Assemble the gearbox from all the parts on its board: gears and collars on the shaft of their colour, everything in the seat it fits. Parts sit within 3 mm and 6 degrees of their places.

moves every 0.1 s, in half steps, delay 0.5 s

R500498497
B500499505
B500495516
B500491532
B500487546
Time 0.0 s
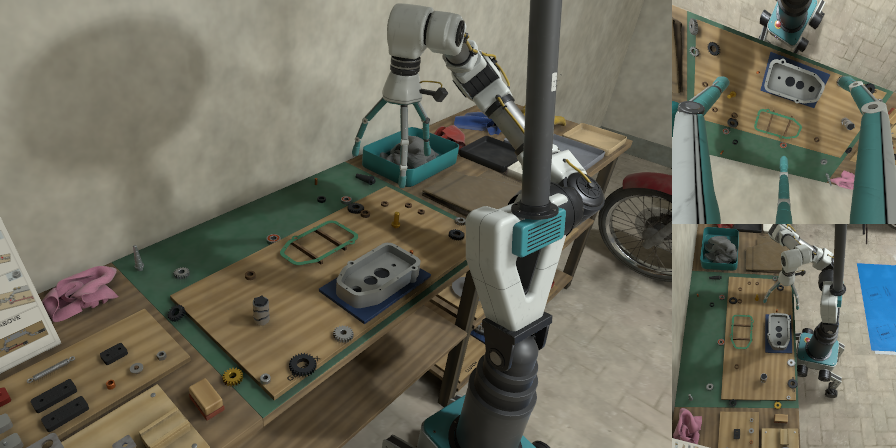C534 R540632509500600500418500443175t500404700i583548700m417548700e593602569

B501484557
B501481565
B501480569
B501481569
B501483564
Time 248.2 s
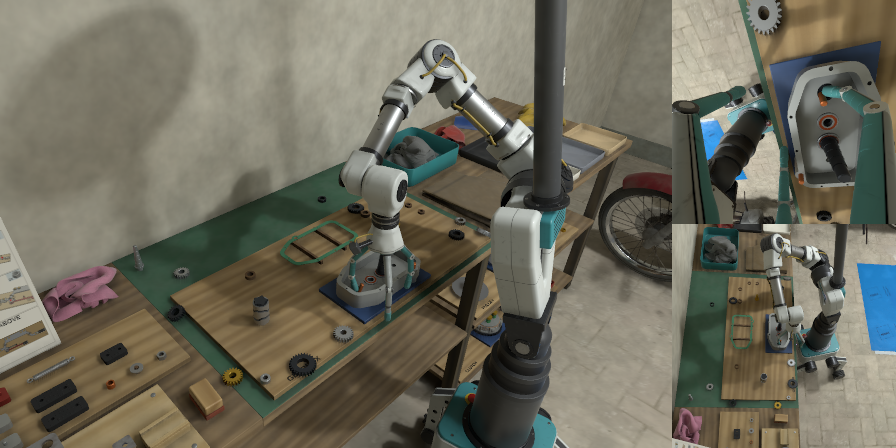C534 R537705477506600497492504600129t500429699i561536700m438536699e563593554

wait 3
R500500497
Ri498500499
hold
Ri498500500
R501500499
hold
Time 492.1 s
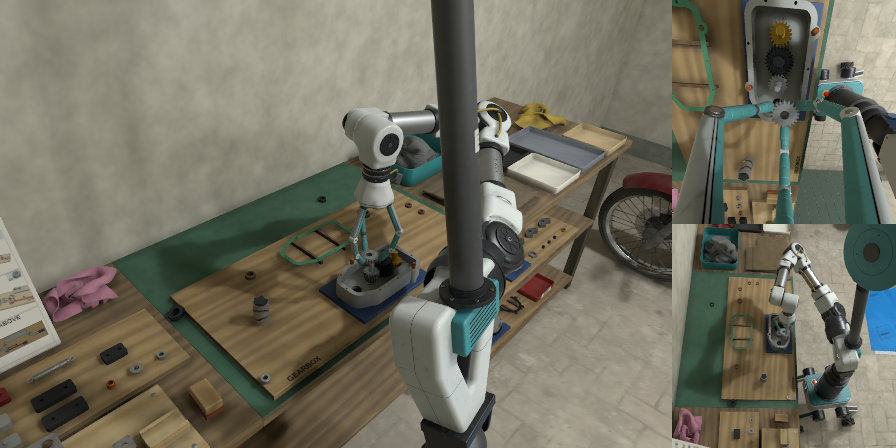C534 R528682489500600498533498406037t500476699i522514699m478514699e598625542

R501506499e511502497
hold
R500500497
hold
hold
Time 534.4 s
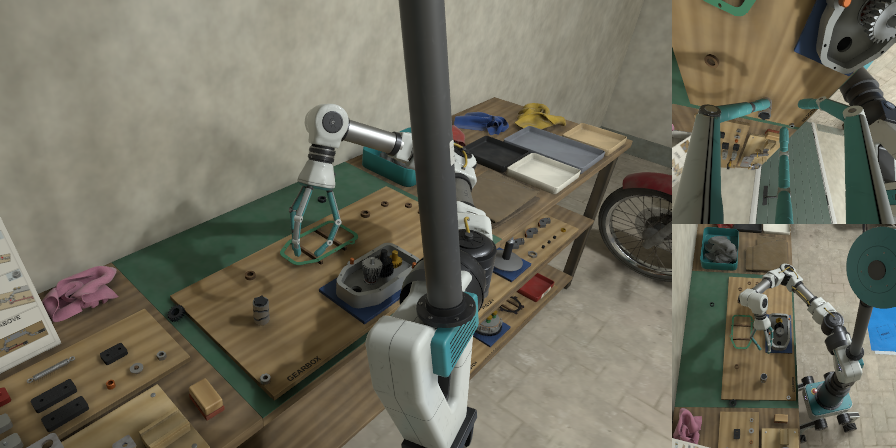C534 R489677484486589457566476429050t500469700i527516700m473516700e577649537

R463484492527476499500e450430476
R467482496525480500500e458432475
R473480496524482499500e466438475
R479482499521486499500e470444473
R479486501520488497500e476450476
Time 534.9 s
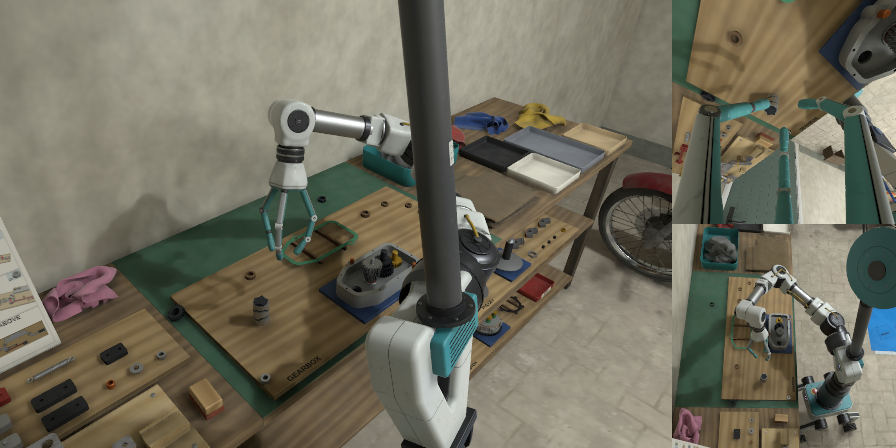C534 R478675479494596472582488443050t500469700i527516700m473516700e559634535

R483484503518490499500e482458479
R490486501514492500500e487466482
R493488501511494500500e493476487
R493492501508496500500e494484492
hold
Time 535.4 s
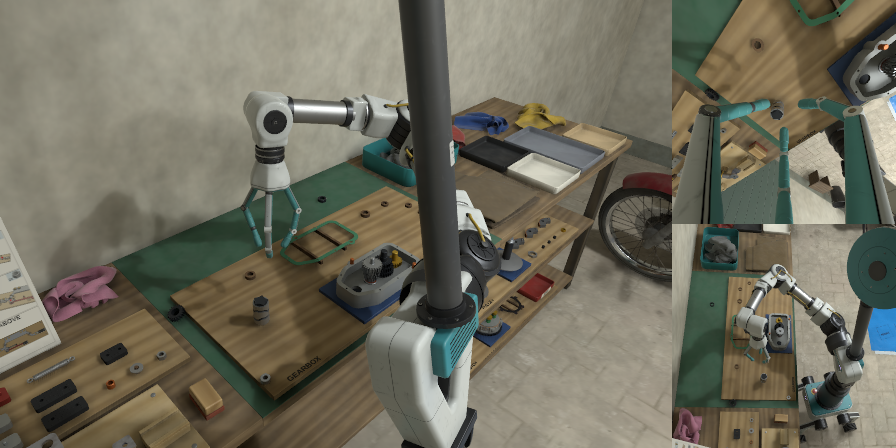C534 R471672480499599489589496455050t500469700i527516700m473516700e548619529

hold
hold
hold
hold
R493502496501500499500
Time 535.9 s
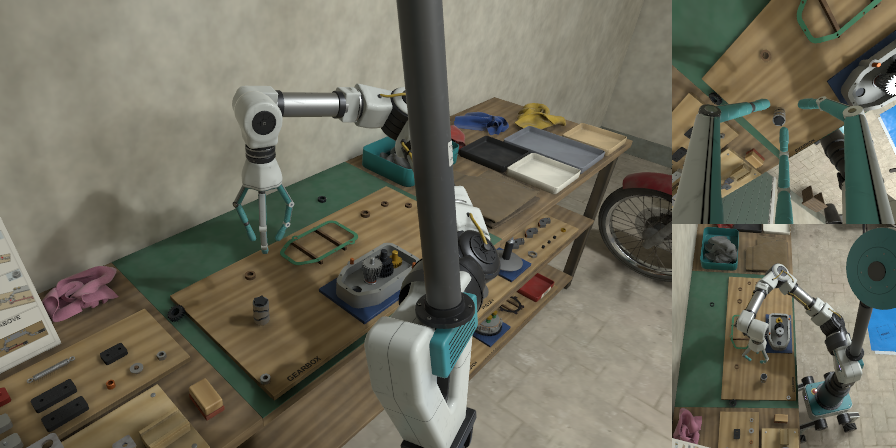C534 R468670481500600499592499460050t500469700i527516700m473516700e545612525

R484508493503498497500
R465516487506498494500
R449522480507496493500
R431528473510494490500
R419534468511492489500
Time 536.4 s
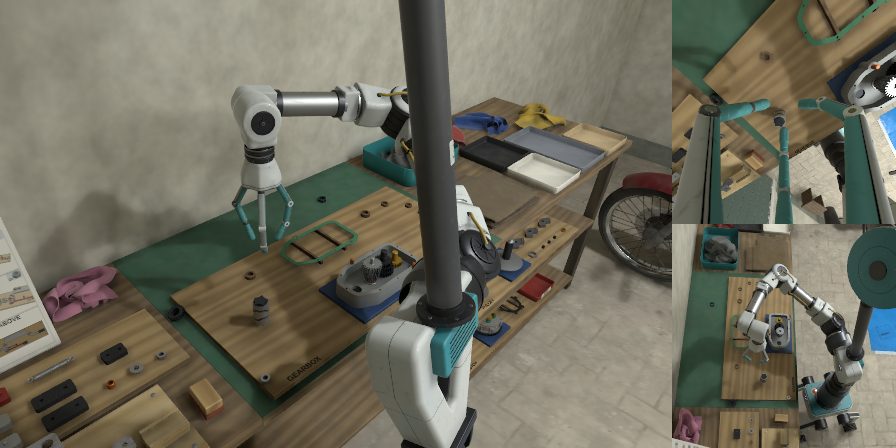C534 R468670481500600500592500460050t500469700i527516700m473516700e545611525

R411540462513492487500
R407542461513492487500
R407544463513492487500
R408544468513490487500
R408544468513490487500e395522412
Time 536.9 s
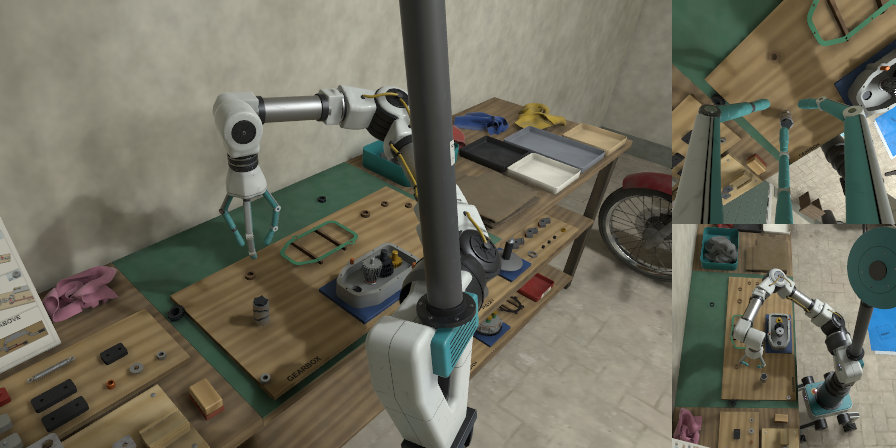C534 R462673480504600503592497462050t500469700i527516700m473516700e534610521

R405540468513490487500
R405542468513490487500
R407544469513492487500
R417554470513492490500
R429562475511494491500
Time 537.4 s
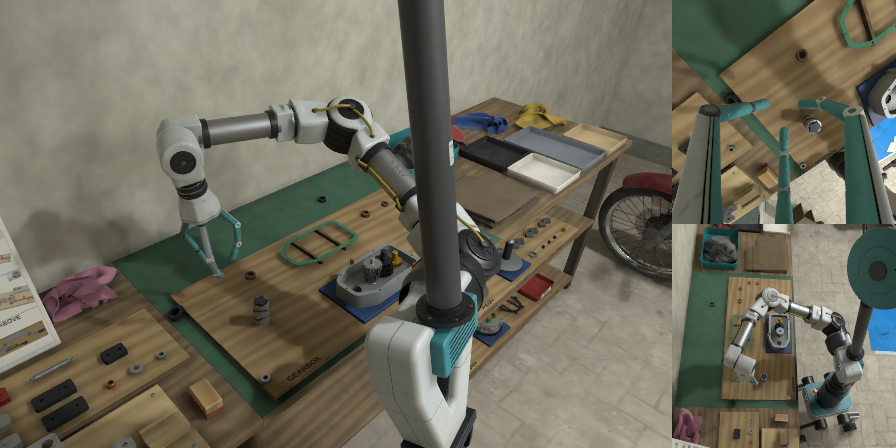C534 R442683473515598513594490467050t500469700i527516700m473516700e510613506

R448562482508494494500
R466558486
R482548493
R490540496
R496526499
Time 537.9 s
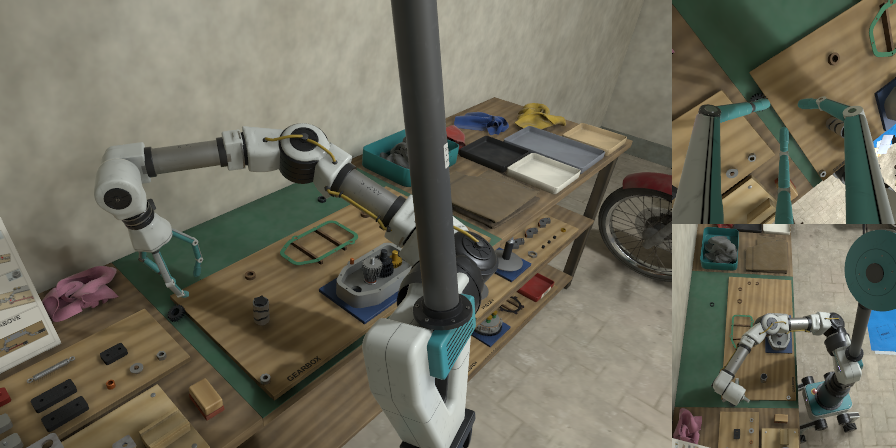C534 R424691468524595521594482472050t500469700i527516700m473516700e489620484

R499518499
R500510497
hold
hold
hold
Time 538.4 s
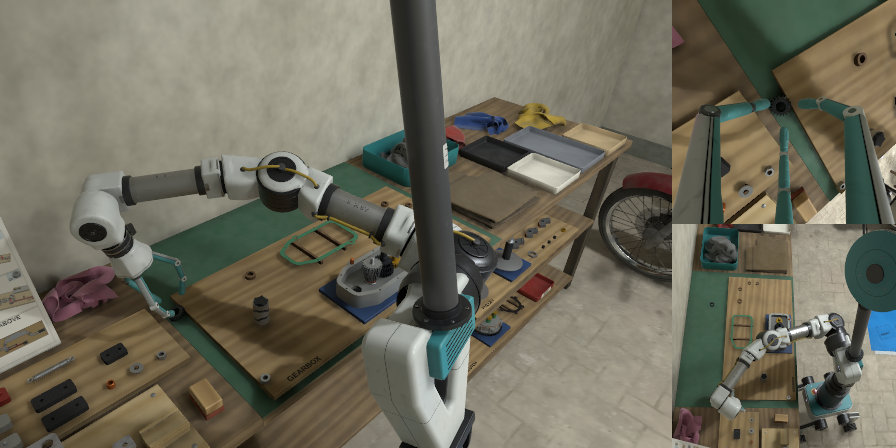C534 R415704465527593526594480474050t500469700i527516700m473516700e481630474

R503500497
R506502497
R507506499503500500500
R508510497
R507512499
R507514499501500501500
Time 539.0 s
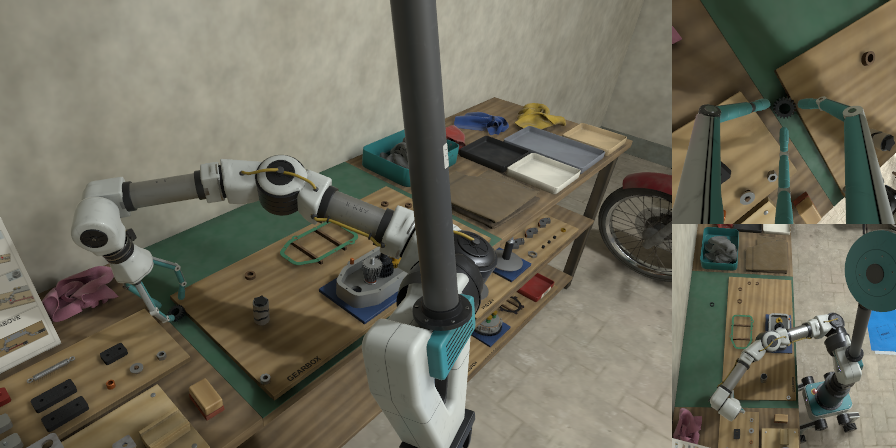C534 R414707465526593526595480474050t500469700i527516700m473516700e481631474

R507514501
R507514501
R507514501
R506512503
R506510503
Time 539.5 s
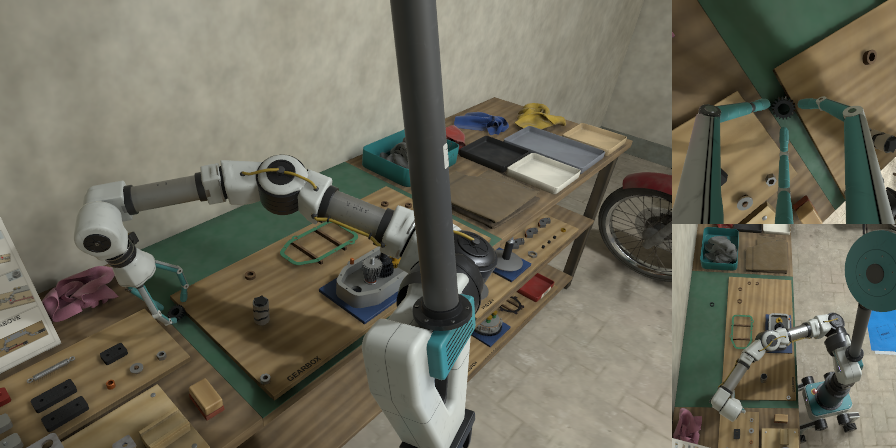C534 R415709465526593527595481474050t500469700i527516700m473516700e481631475

R504506501
hold
R503500497
hold
hold
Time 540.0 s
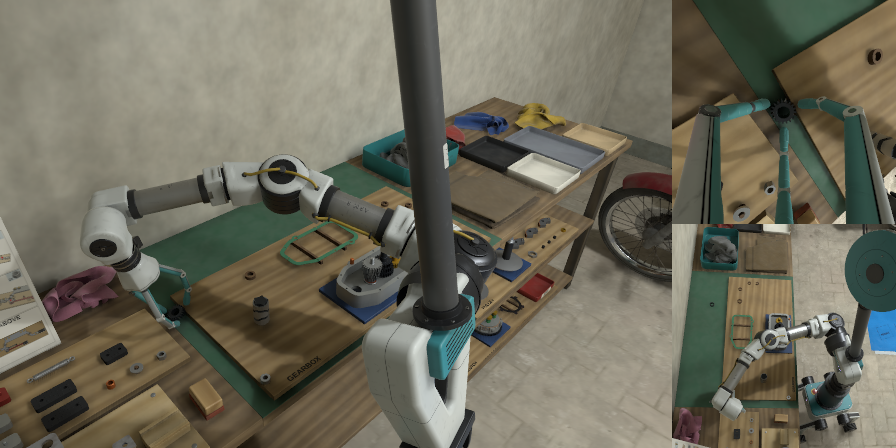C534 R416713466526593527595481474050t500469700i527516700m473516700e482632477

Rt500501500
Rm501500500
Rt500505500i496497500m504497500
Rt500505500
Rt500505500i496497500m504497500
Rt500505500i496497500m504498500
Rt500501500i496497500m501500500
Rt500504499i496498499m505497499
Rt500512496i486492495m515491495
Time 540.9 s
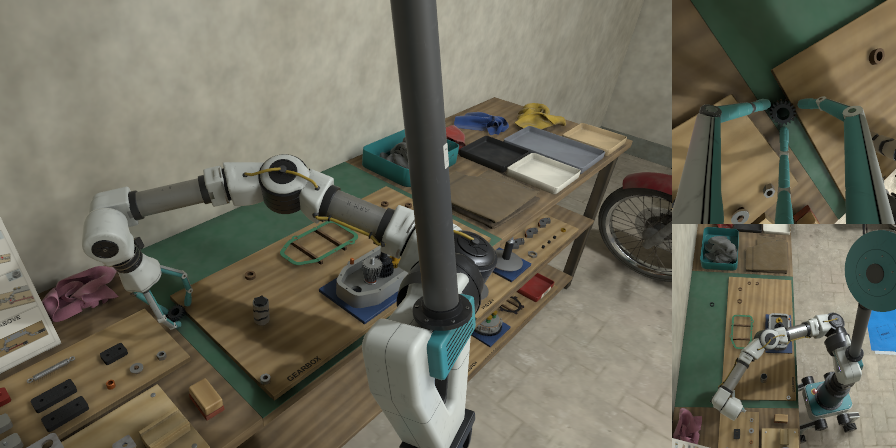C534 R416713467526593527595481474046t500471700i526515700m474515700e482633478

Rt500517495i481489493m520488493
hold
Rt500514496i485491495m518486493
hold
hold
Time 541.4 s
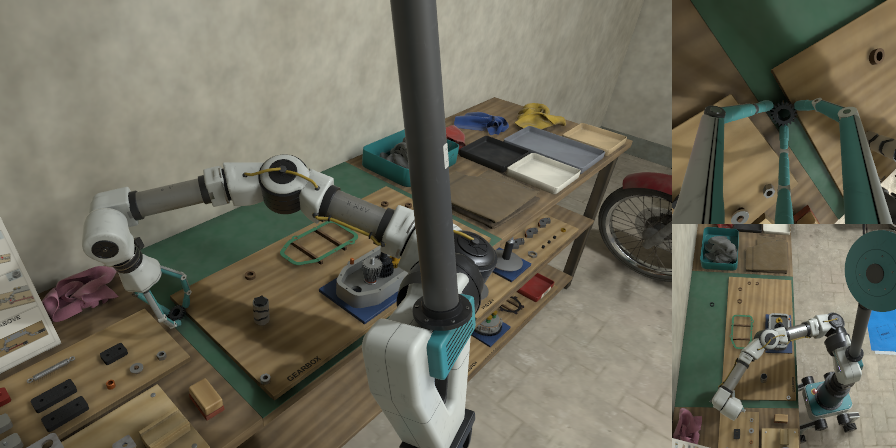C534 R417713467526593527595481474038t500474700i521512700m477513700e482633478

R501496499
R503494497i485492495m517485493
R503492497
R503490497
R500488497
R500488497
R500488497
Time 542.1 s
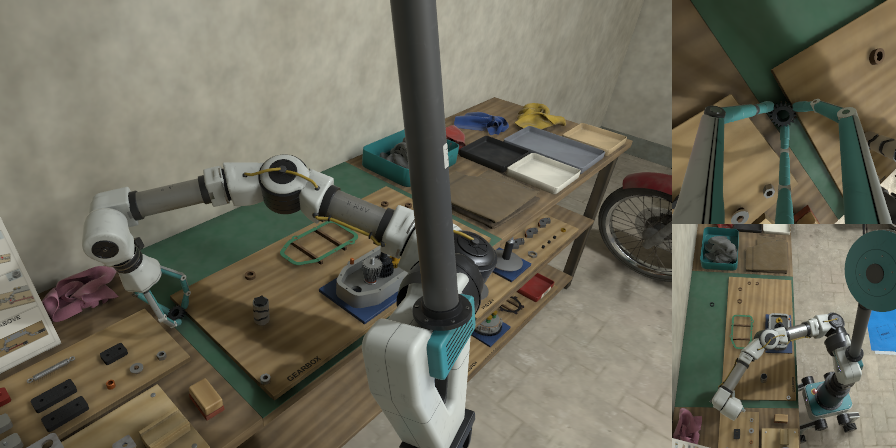C534 R417713467526593527595481474034t500476699i518511699m479513699e482633478

hold
R501494499i487492495m517485493
hold
R501496499
hold
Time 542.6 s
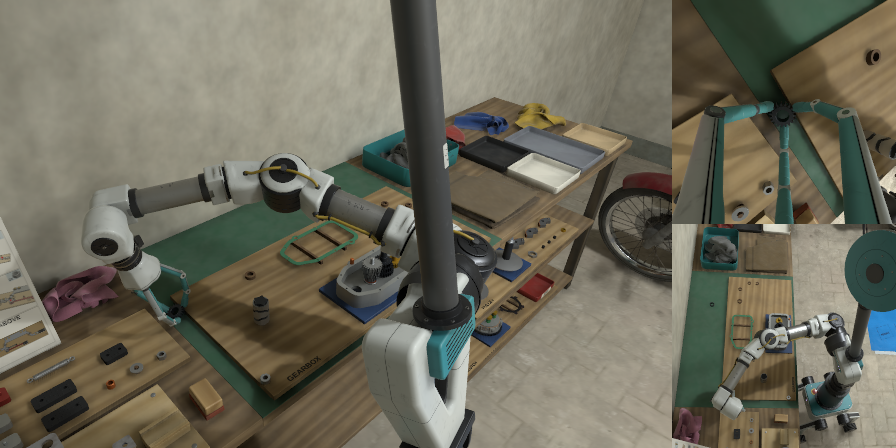C534 R417712467526593527595481474033t500476699i518511699m479513699e482632478

hold
R504490499
R504484499
R508470500499500501500
R513460501497500503500t500515496i487491496m519483493
R517448506496500504500t499517495i484489494m521482491
R524440507494502506500t499520494i481488493m523481490
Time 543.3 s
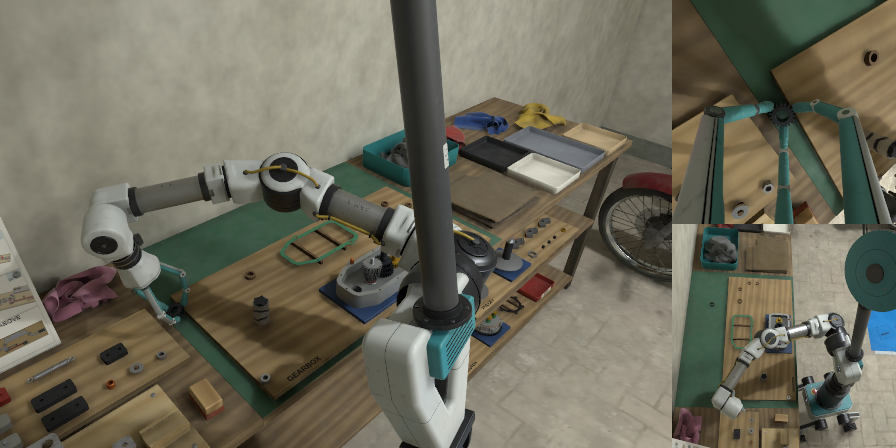C534 R416711467526593527595481474033t500476699i517511698m478512699e482632478

R534440511494502506500i481487492m524481489
R547448515494502506500t499521494
R557458520493502507500i482487493
R564466524492502506500e559472571
R569472524492502506500e564472569
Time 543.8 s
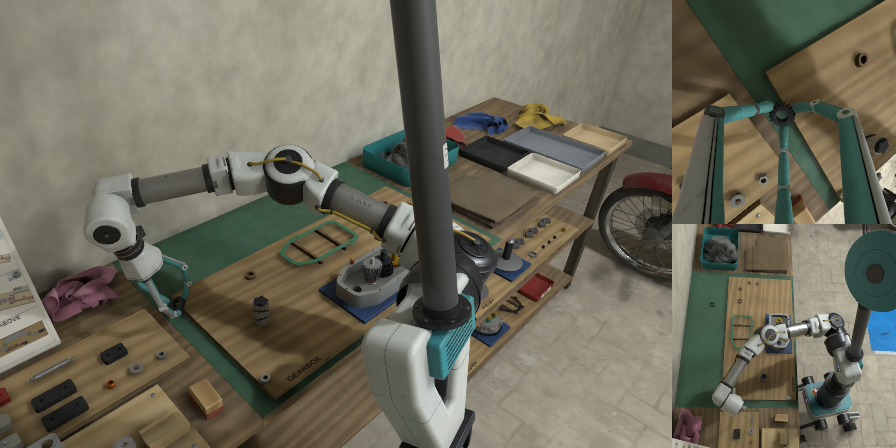C534 R418705467524593526595482474033t500476699i517511698m478512699e485628481

R572476524492502506500
R571476523492502508500
R571476523492502508500
R569476524490502507500
R571476523492502506500
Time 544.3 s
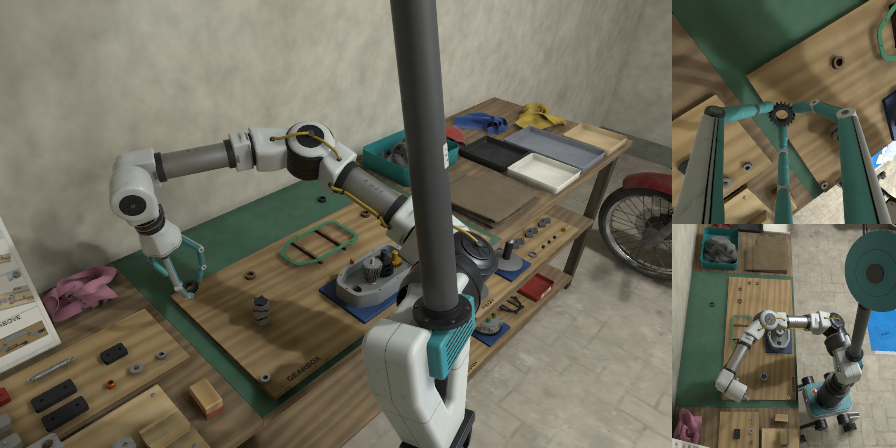C534 R427695471520596521595486474032t500476699i517510698m478511699e495619494

R572478524492502506500
R572476524493502507500t499521494i483487494
R572474524493502507500
R571472523493502507500
R571478523493502504500
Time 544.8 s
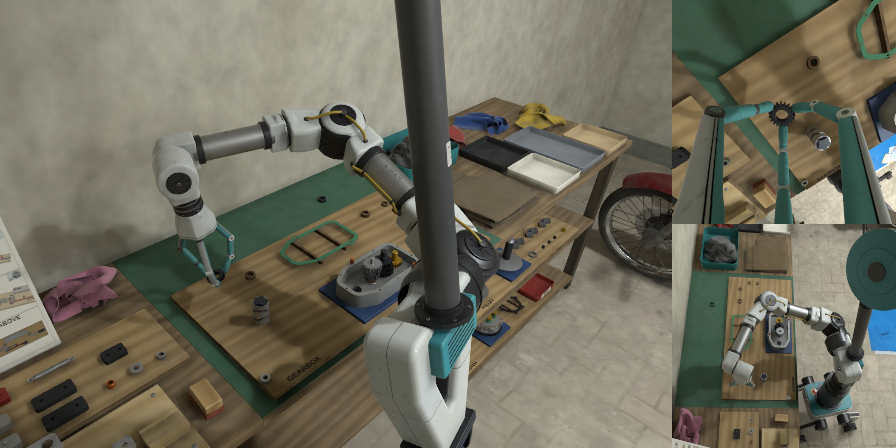C534 R442691476514598515596491473032t500476699i517510698m478511699e511615508

R572482521493502504500
R574488520494500503500
R575490518496500504500t499521493i484488493e581512532
R575490518497500503500e582508528
R576488520497502503500
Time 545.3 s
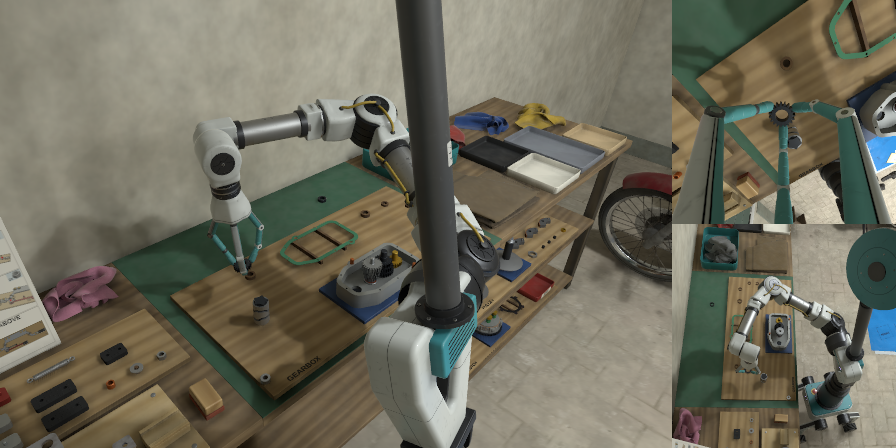C534 R457686481508599509596495472032t500476699i517510699m479511699e528614520

R575490518496502501500
R574494520496502501500t499520494i485488494m524481490
R574496520496500501500t499520494
R574496520497500503500t499521494
R572494518496500504500t499521494
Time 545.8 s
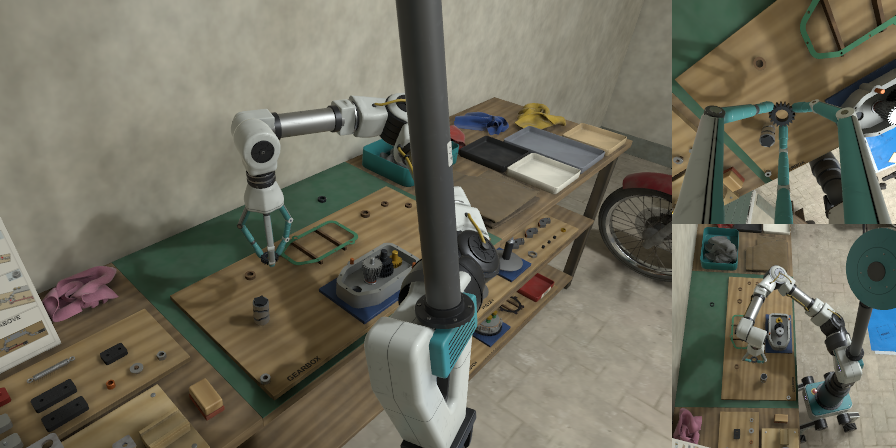C534 R471684486505600506596497472032t500476699i517510699m479511699e546616527

R572494518t499521494
R568492520497502503500t499521494
R566490521497500503500t499521494i486488494
R566490518497500503500t499521494
R571492517496500501500t499521494
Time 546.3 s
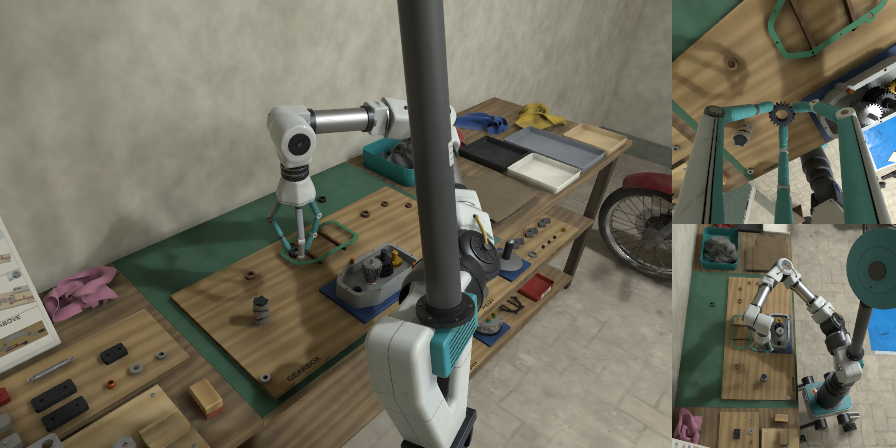C534 R488683491502600502596498472032t500476699i517510699m479511699e564620532

R574494517t499521493
R575494515t499521493
R576494514500500500500t499521493
R575496513t499520494m523480490
R576496511t499520494
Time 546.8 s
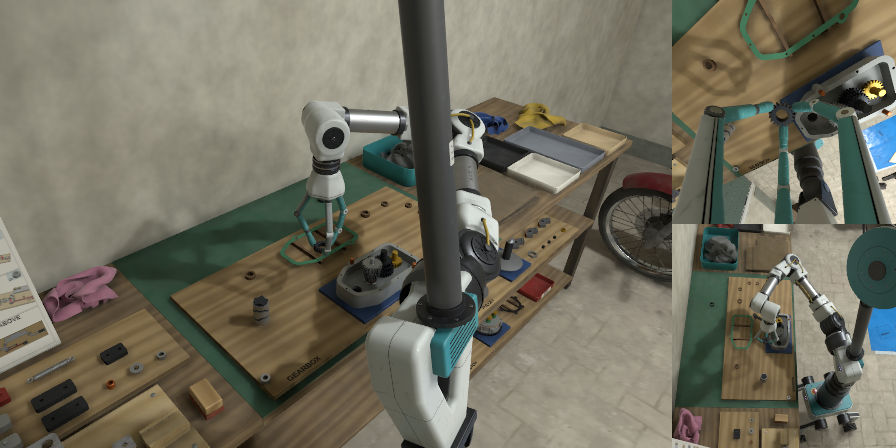C534 R502682495499600500596501471032t500476699i517510699m479511699e582627533

R576498511t499520494
R576498508t499521494
R572502507t499521494
R559506506t499521494
R547510504t499520494
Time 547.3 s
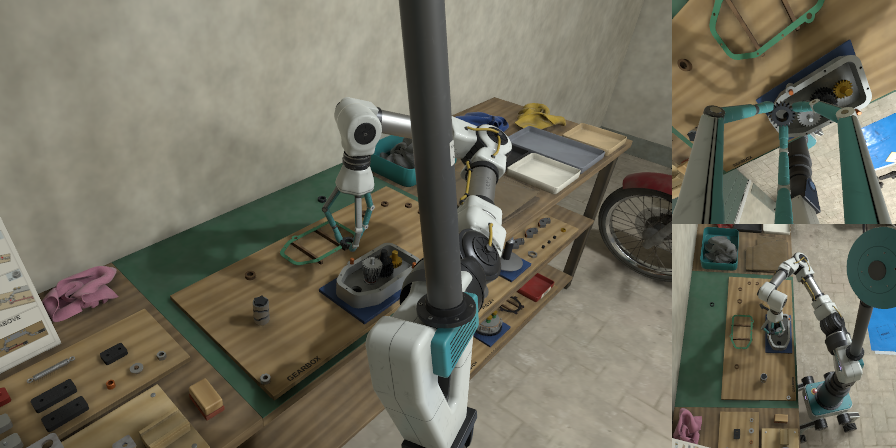C534 R518681499498600498596501471032t500476699i518510699m479511699e598636532

R531514503t499520494
R520516500t499521494
R511514497t499521494i486489495m523479490
R508510497t499521494
R504506499t499521494
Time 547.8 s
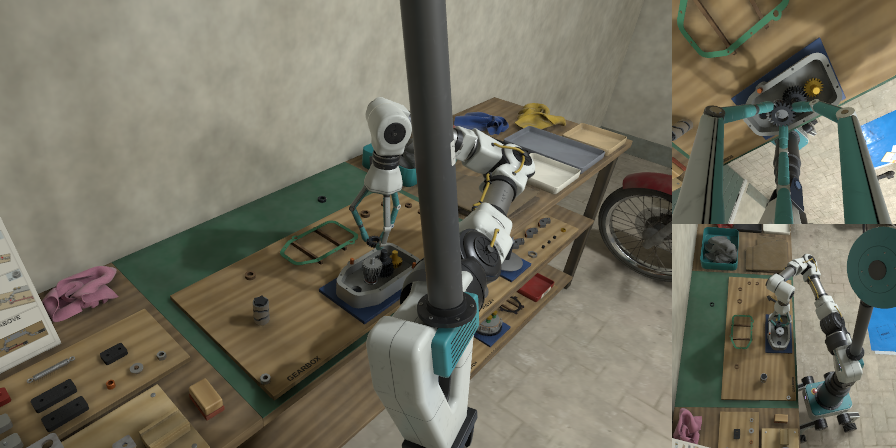C534 R532681501498600498596502471032t500476699i518510699m479511699e613646527

Rt499521494
R501500499t499521494
Rt499521494
Rt499521494
Rt499521494
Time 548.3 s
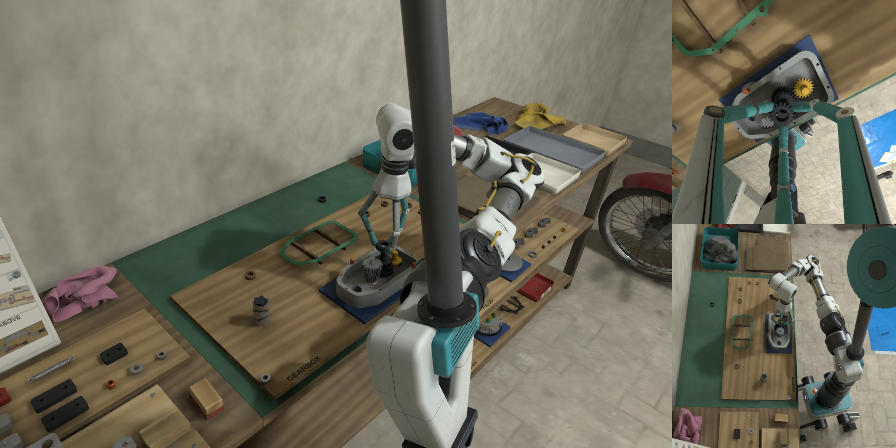C534 R538685502498600498596501471032t500476699i518510699m479511699e617650524

Rt499521494m522479490
Rt499521494
Rt499521494
R500498497t499521494i487489495
Rt499521494
R500500497501502499500t499521494
R500500497t499521494m522478490
R497502497503502500500t499521494
Rt499521494i487490495
R500500497t499521494
Rt499521494
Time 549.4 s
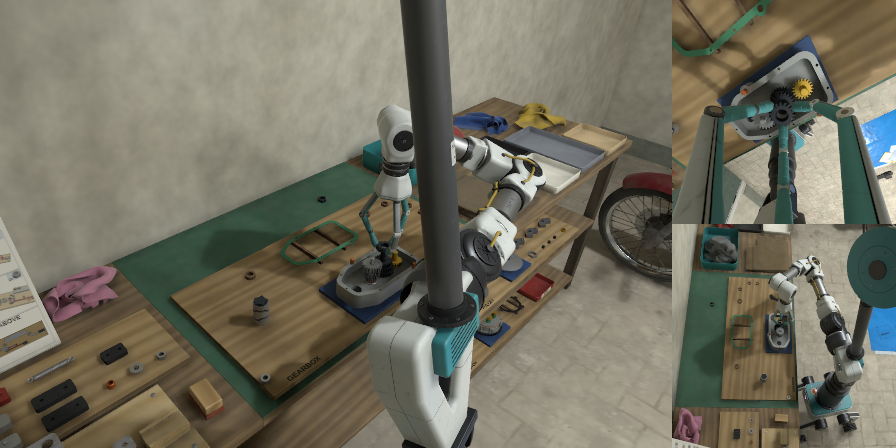C534 R539686502499600498596501471032t500476699i518510699m479511699e618651524

R503500497t499521494
R501504496t499521494
R501508496t499521494
R501510496t499521494
R501510496t499521494
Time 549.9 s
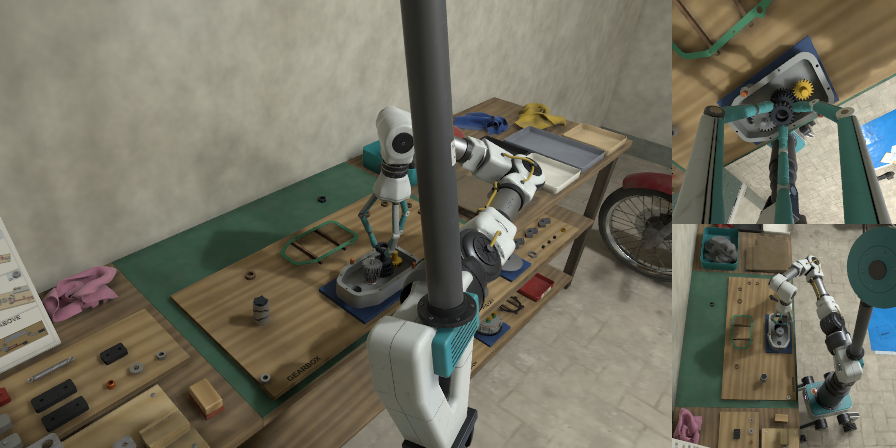C534 R538687502499600500595501470032t500476699i518510699m479511699e618650524

R500508497t499521494
R500508497t499521494
Rt499521494
R501502499t499521494
Rt499521494
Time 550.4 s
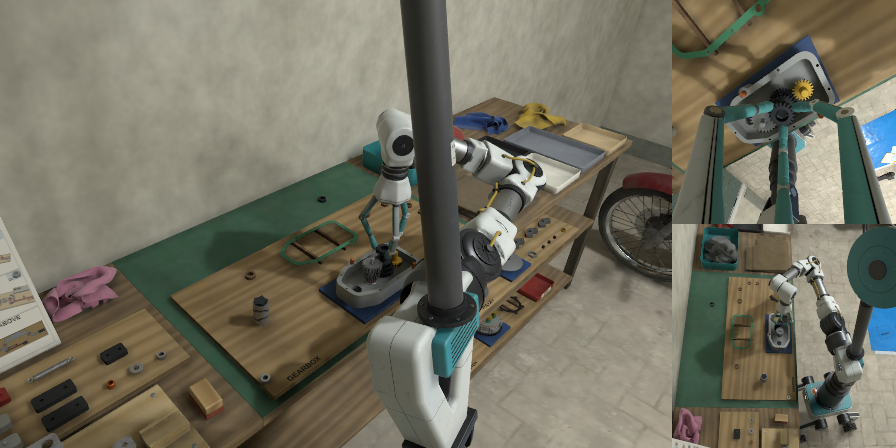C534 R539688502499600500595501470032t500476699i518510699m479511699e619651524

R500498497t499521494
Rt499521494
Rt499521494
Rt499521494
R500498497t499521494
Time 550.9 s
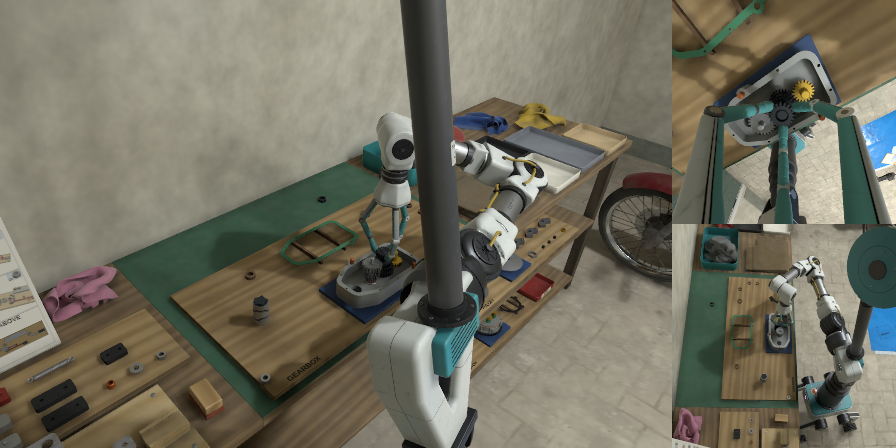C534 R539690502499600500595501470032t500476699i518510699m479511699e619652523

R500500497t499521494
Rt499521494i488489495
R501500496t499521494
Rt499521494
R500500497t499521494
R500500497t499521494
R500502497t499521494
R501502496t499521494e501510499
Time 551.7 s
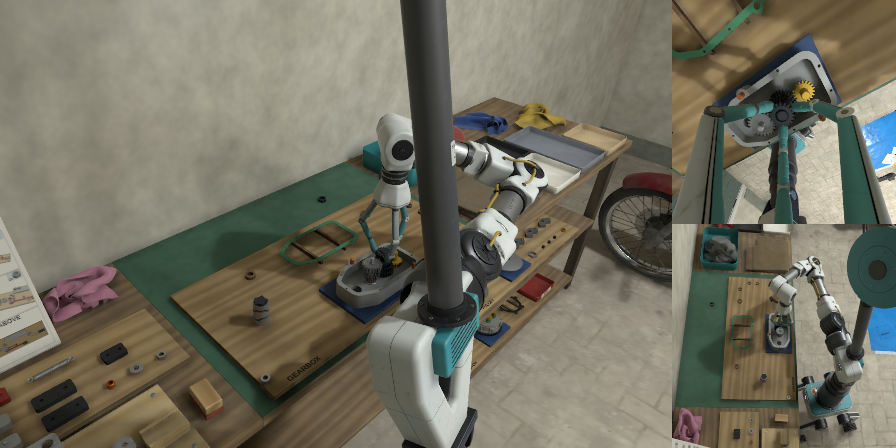C534 R538691503499600500595501470032t500476699i518510699m479511699e619652523

R501504496t499521494e501510499
Rt499521494e503510497
R500500494t499521494i487490495
Rt499521494
Rt499521494
Rt499521494
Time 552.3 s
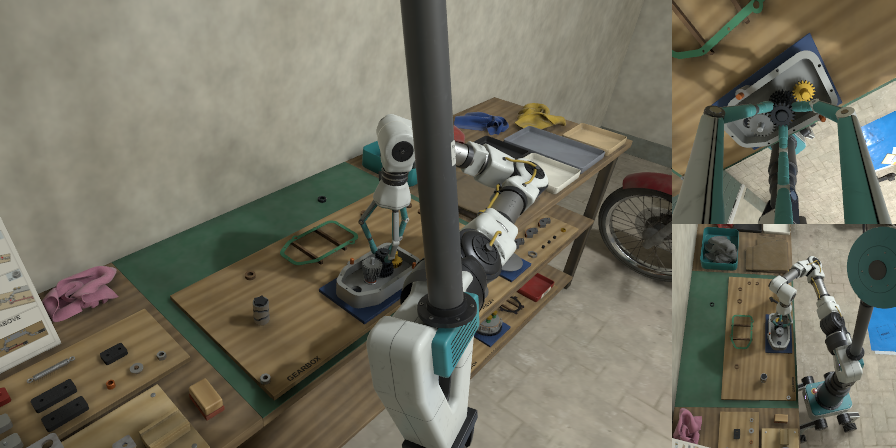C534 R539692502499600500595501470032t500476699i518509699m479511699e620652523

Rt499521494
Rt499521494
Rt499521494
R500498497t499521494
Rt499521493
R500500497
R500500497
R500502497
hold
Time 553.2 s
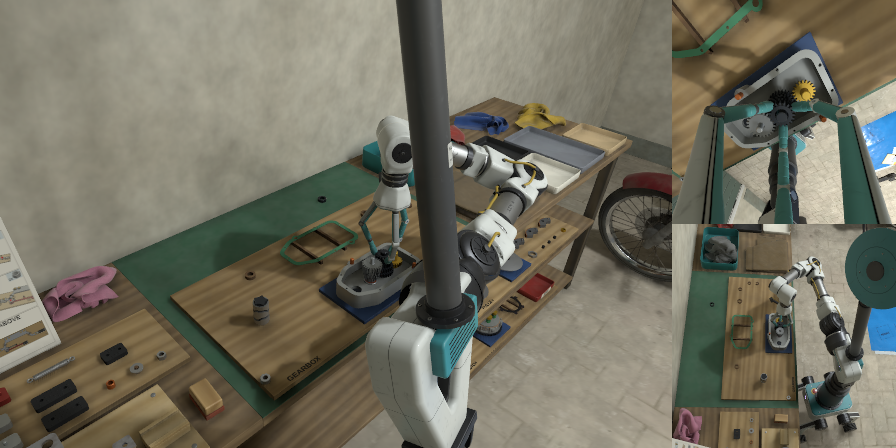C534 R539692502499600500595501470032t500476699i518509699m479511699e620653523

R500502497
R500502497
R500504497
R500504497
R500504497
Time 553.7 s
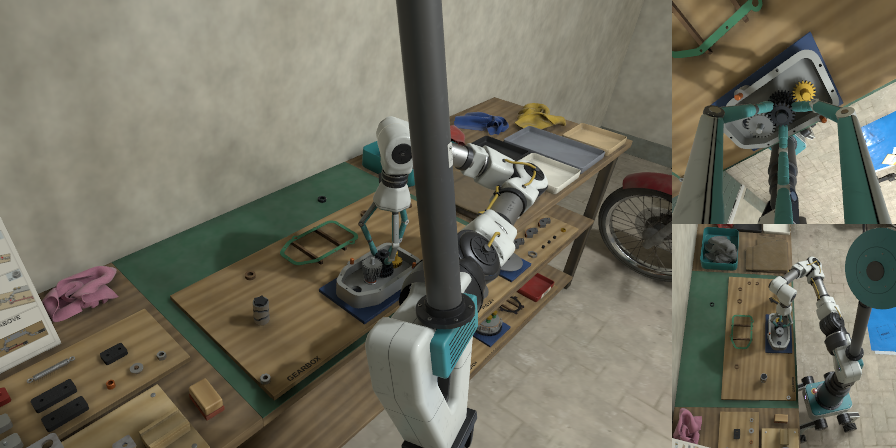C534 R539693502499600500595501470032t500476699i518509699m479511699e620653523

hold
R500500497
hold
hold
R500500497
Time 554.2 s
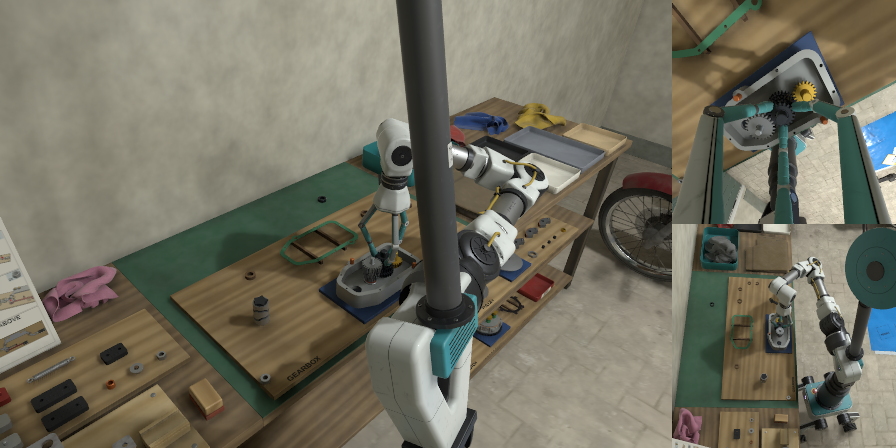C534 R539694502499600500595501470032t500476699i518509699m479510699e620654523

R501502496
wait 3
R501500496t499511498i494495498m511489496
R501496496t500501500i500500501m500500501
Rt500499500i501500500m499500500
Rt500499500i501501500m499500500
Rt500499499i501501499m499500499
Rt500499499i502501499m498501499
Rt500498500i502502500m497501500
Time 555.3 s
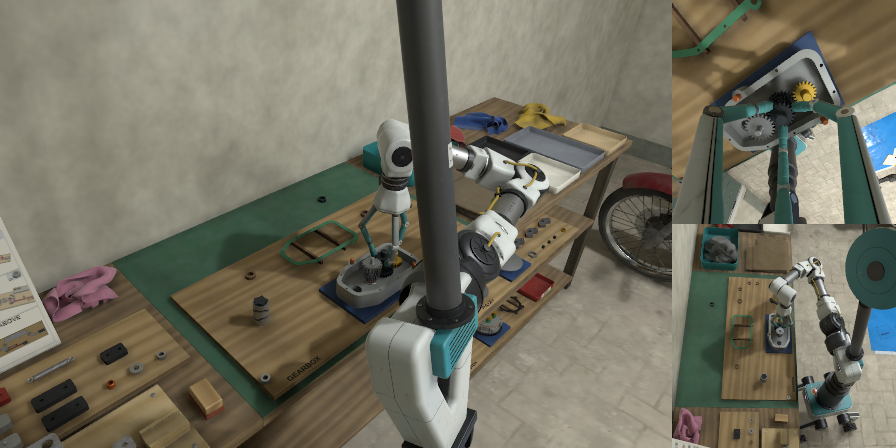C534 R539694502499600500595501470033t500475699i518509699m479510699e620654523

Rt500498500m498501500
Rt500499500
Ri504502500m499501500
R500492497t500501500i504503500
R499482499t500500501m500502501
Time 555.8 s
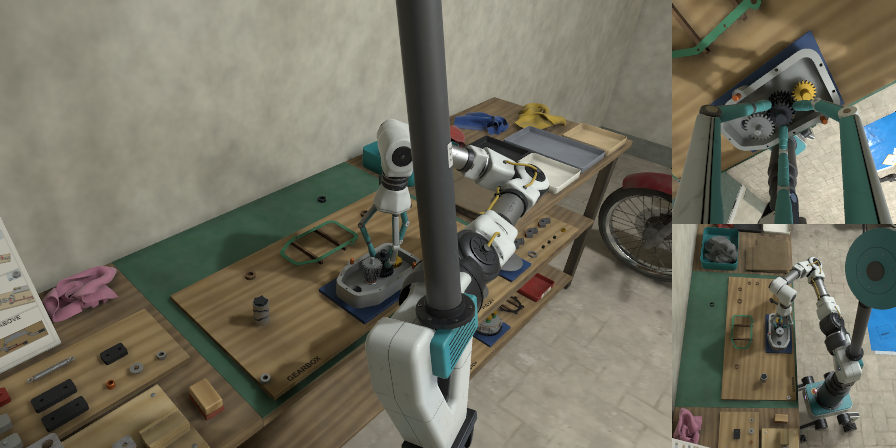C534 R539694502499600500595501470039t500471699i520510699m477512699e620654523

R500466500i501502501
R500448500m500501500
R496442513501502499500
R486446531501506499500
R473462555501512499500t500501500i499499500m501500500
R463478579500516500500
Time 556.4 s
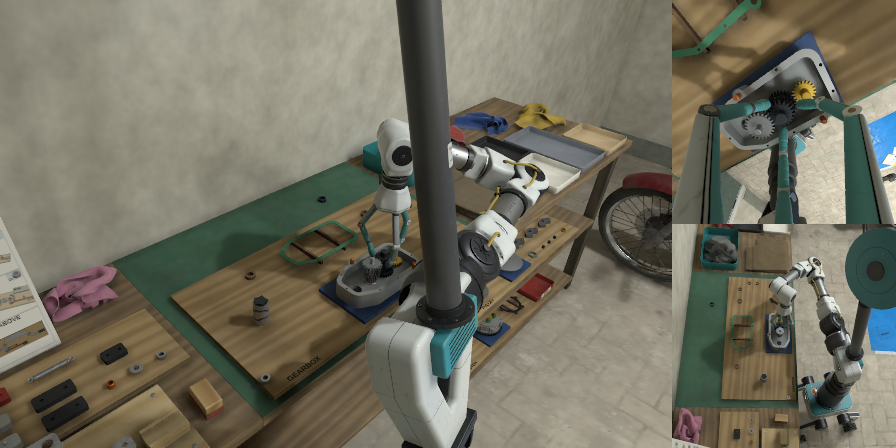C534 R539693502499600500595501470047t500470699i526514699m474514699e620654523

R456490595500518500500t500502499i497498499m502499499
R455496602500518500500t500507498i491495497m508495498e479480510
R455500605501518499500t500502500i497498500m502499500e476478510
R456500606503518500500t500507499i492495498m508495498e475478511
R458502605503518500500t500498501i504502501m497501501
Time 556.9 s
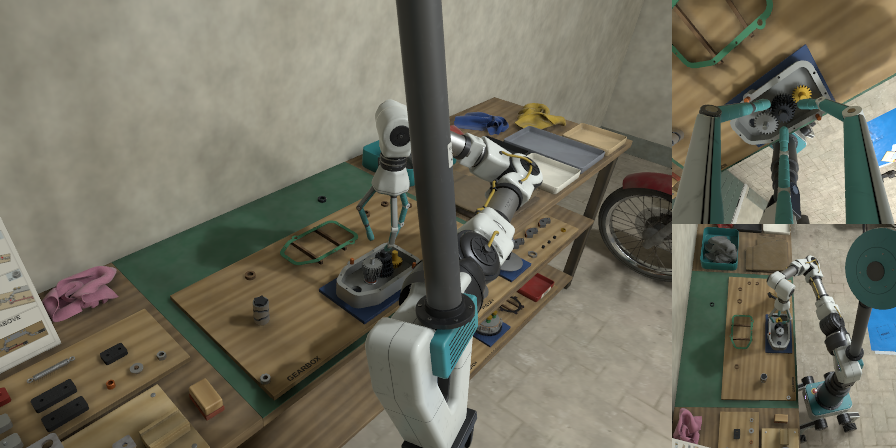C534 R537684507499600500594501467047t500470700i526515700m474515699e616650525

R455502602503518500500
R456506600503518500500t500497501i505503502
R456512600503518500500m499501501
R456518603503516500500
R453522603503514500500
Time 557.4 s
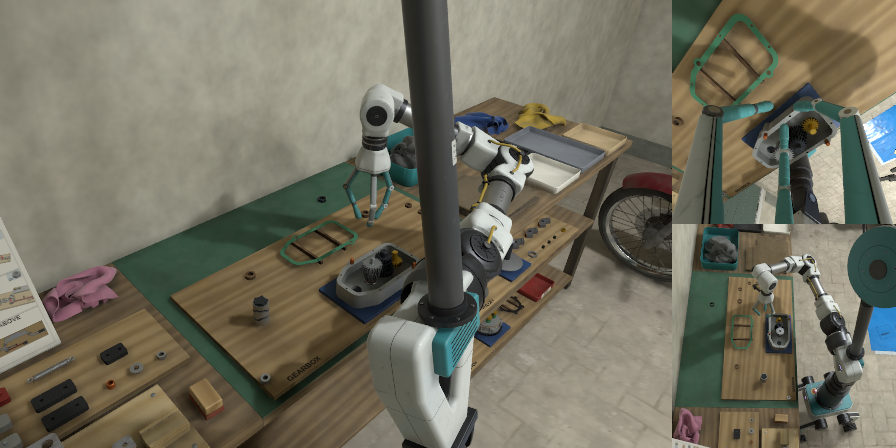C534 R528683529500600499589499455033t500476699i519511698m480512698e610645528

R453524603501514501500
R455524602503512503500
R459526600504512501500
R461528596503512500500e436470510
R459530595503514500500e428464507
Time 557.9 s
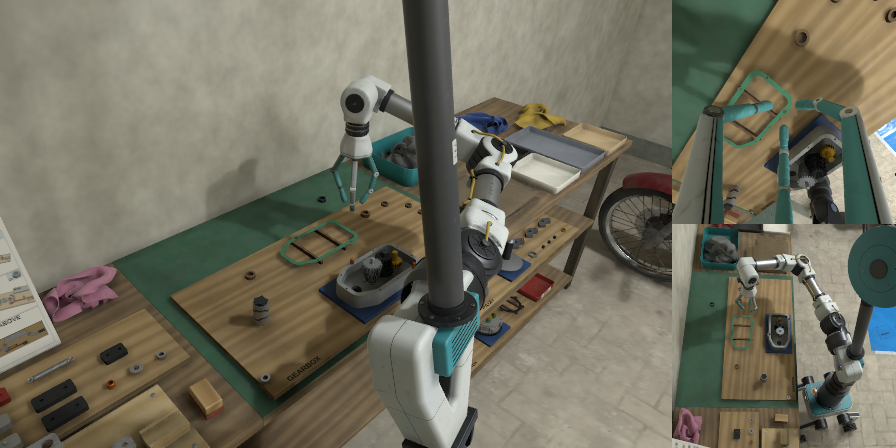C534 R518685552501600499583499444040t500474699i523513700m477513700e600642532

R459526598503514500500
R462528598504512501500
R465538592504510501500
R469548579
R475554562503504500500
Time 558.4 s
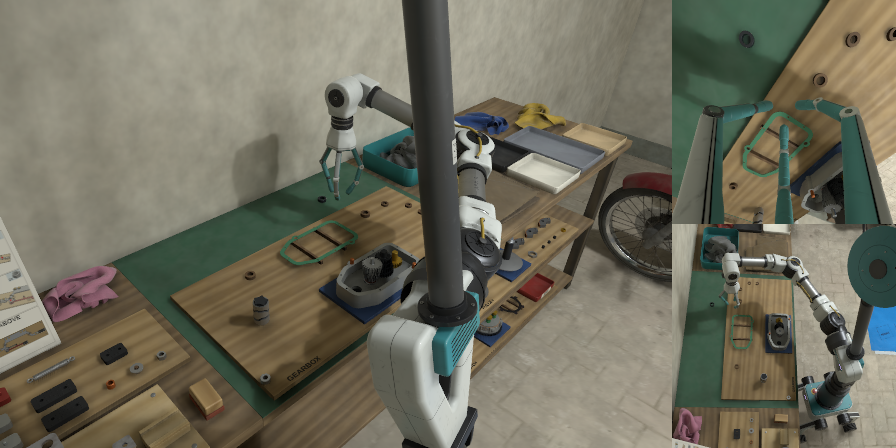C534 R509691574501600498577499436040t500474699i523513700m477513700e587639535

R480552545
R486542531
R492530520
R493520510
R494512506
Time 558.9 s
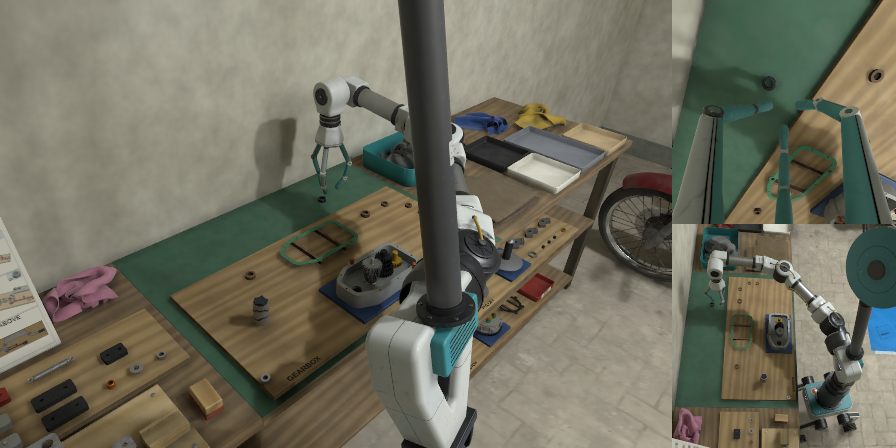C534 R501698593501600499572499430040t500474699i523513700m477513700e569635536

R496506501
R499502499
hold
hold
hold
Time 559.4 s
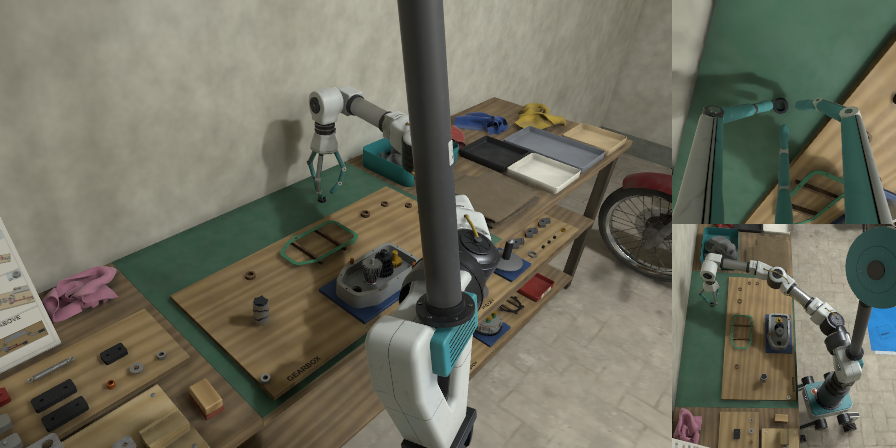C534 R498708602501600499571499429040t500474699i523513700m477513700e559639536

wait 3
R501496493
hold
hold
R501496496
hold
hold
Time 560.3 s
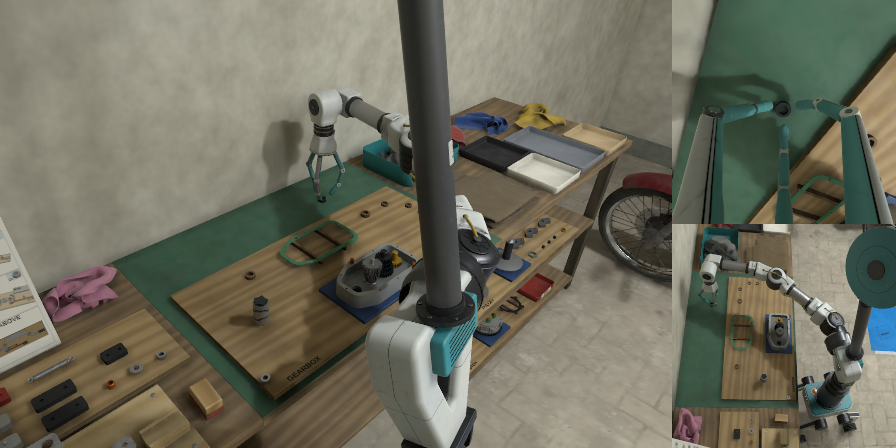C534 R497710603501600500571499429040t500474699i523513700m477513700e558640536

R500498494
R500500494
R500504494
R500506494
R500508494501502501500
R500506497
R500506497
R501508496
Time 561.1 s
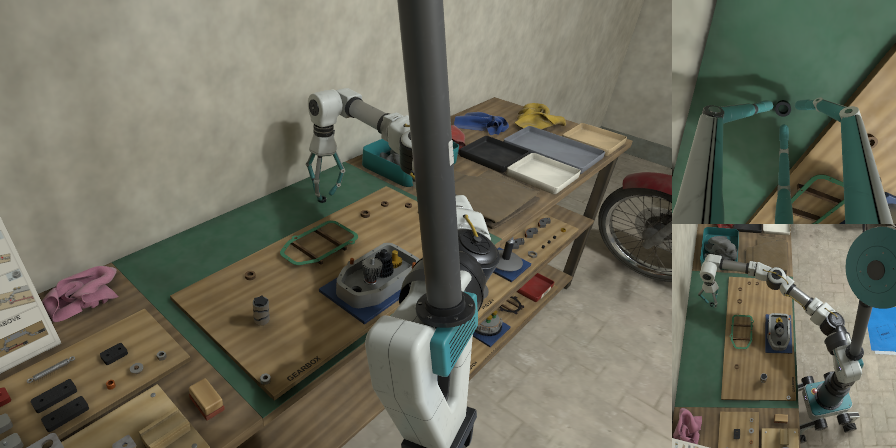C534 R497710603501600500571499429040t500474699i523513700m477513700e559640536

R500508494
R503508494
R500506494
R500504494
hold
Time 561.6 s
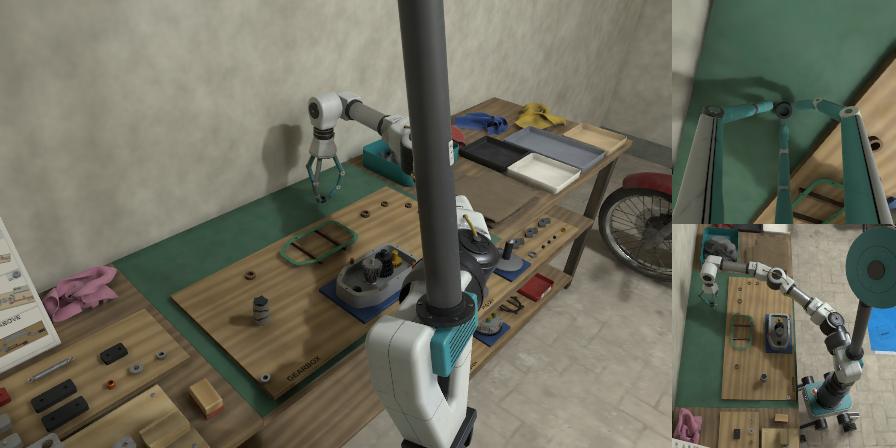C534 R496712603500600500570500429040t500474699i523513700m477513700e559641536

hold
hold
R501498496
R503500497
hold
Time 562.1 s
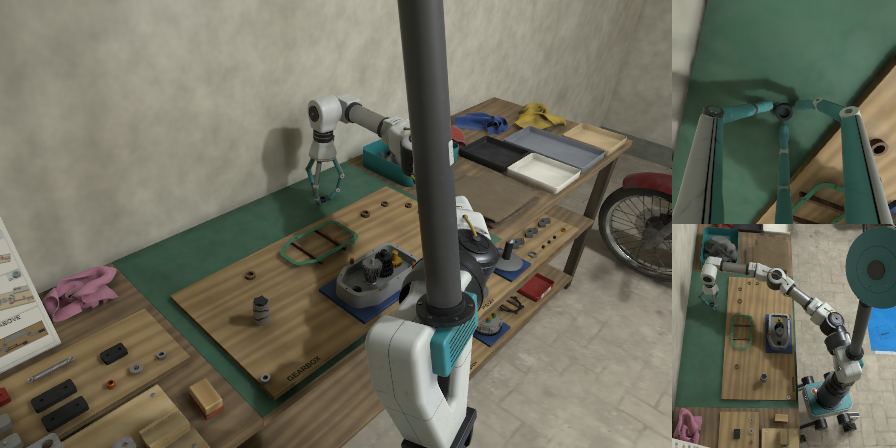C534 R496714602500600500570500429040t500474699i523513700m477513700e559642536

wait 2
R501498496t500505500i496497500m505497500
hold
Rt500505500i495497500
R501498496t500505500i495498500m504498500
Ri496498500m504498500
Rt500505500i495498500m504498500
Rt500501500i499499500m501500500
Rt500505498i493496497m507496497
